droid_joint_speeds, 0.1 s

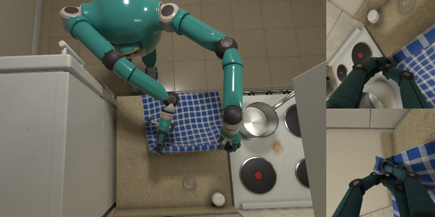R joints 134 -9 -120 35 -113 71 102, 686 154 193, 93 -27 -26, -24 8 -97, 0, tips 0 3 142, 12 12 145, -12 -7 143. L joints 113 75 -84 60 -91 71 -121, 689 474 190, 50 16 -85, -55 -70 -45, 0, tips 0 0 142, 12 6 143, -12 -3 146. Torso joints 442. Camera 684 184 1152, -19 0 -98, 4 100 -1

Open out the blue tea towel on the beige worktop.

[-0.31, -0.12, -0.09, -0.10, -0.10, -0.12, 0.17, 1.00, 0.000, 0.000, 0.000, 0.000, 0.000, 0.000, 0.000, 0.000, 0.000, -0.31, -0.06, -0.05, 0.08, -0.08, -0.27, 0.14, 1.00, 0.000, 0.000, 0.000, 0.000, 0.000, 0.000, 0.000, 0.000, 0.000, 0.000]
